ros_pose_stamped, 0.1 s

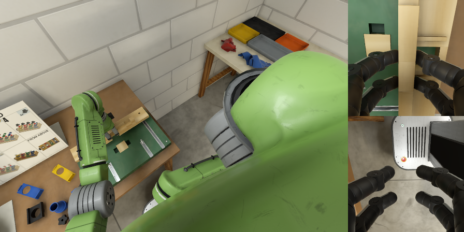R 118 -57 129, 0 0 -100, -100 0 0, 25, tips 19 -20 147, 18 20 147, -18 20 147, -18 -20 147. L 515 11 131, 4 1 -100, 100 0 4, 11, tips 18 14 146, 18 -14 146, -18 -14 146, -18 13 146. Base. Camera 86 -42 815, 40 -31 -86, -61 -79 0
right_pose: {position: {x: 0.1177, y: -0.0572, z: 0.1294}, orientation: {x: -0.706, y: 0.708, z: -0.001, w: 0.001}}
right_gripper: {position: 0.0245}
right_thumb: {thumb_x: 0.0186, thumb_y: -0.0205, thumb_z: 0.1470}
right_index: {index_x: 0.0184, index_y: 0.0201, index_z: 0.1469}
right_middle: {middle_x: -0.0184, middle_y: 0.0198, middle_z: 0.1467}
right_ring: {ring_x: -0.0184, ring_y: -0.0199, ring_z: 0.1468}
left_pose: {position: {x: 0.5151, y: 0.0110, z: 0.1305}, orientation: {x: 0.706, y: 0.708, z: 0.016, w: 0.010}}
left_gripper: {position: 0.0111}
left_thumb: {thumb_x: 0.0185, thumb_y: 0.0135, thumb_z: 0.1457}
left_index: {index_x: 0.0184, index_y: -0.0135, index_z: 0.1457}
left_middle: {middle_x: -0.0184, middle_y: -0.0136, middle_z: 0.1458}
left_ring: {ring_x: -0.0184, ring_y: 0.0134, ring_z: 0.1456}
base: {forward: 0.0000, left: 0.0000, turn_left: 0.000}

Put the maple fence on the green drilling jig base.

right_pose: {position: {x: 0.1175, y: -0.0571, z: 0.1295}, orientation: {x: -0.706, y: 0.708, z: -0.001, w: 0.001}}
right_gripper: {position: 0.0246}
right_index: {index_x: 0.0184, index_y: 0.0202, index_z: 0.1469}
right_middle: {middle_x: -0.0184, middle_y: 0.0206, middle_z: 0.1467}
right_ring: {ring_x: -0.0184, ring_y: -0.0200, ring_z: 0.1467}
left_pose: {position: {x: 0.5146, y: 0.0115, z: 0.1237}, orientation: {x: 0.706, y: 0.708, z: 0.018, w: 0.012}}
left_gripper: {position: 0.0003}
left_thumb: {thumb_x: 0.0185, thumb_y: -0.0155, thumb_z: 0.1291}
left_index: {index_x: 0.0184, index_y: 0.0269, index_z: 0.1184}
left_middle: {middle_x: -0.0184, middle_y: 0.0266, middle_z: 0.1193}
left_ring: {ring_x: -0.0184, ring_y: -0.0273, ring_z: 0.1158}
